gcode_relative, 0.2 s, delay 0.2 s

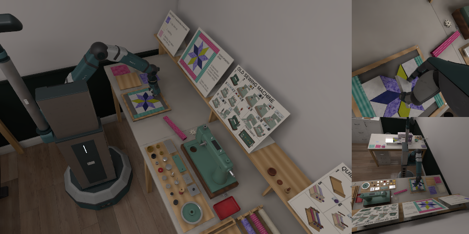R 110 -529 107, 54 23 -81, -72 -37 -59, 19, tips 15 22 124, 15 68 126, 7 44 68. Base. Camera -1062 -158 1247, 59 -30 -75, -38 -92 7

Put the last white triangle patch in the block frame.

G91 G1 X0.7 Y-3.5 Z-2.7 A3.1 B0.5 C-7.2 S4.0
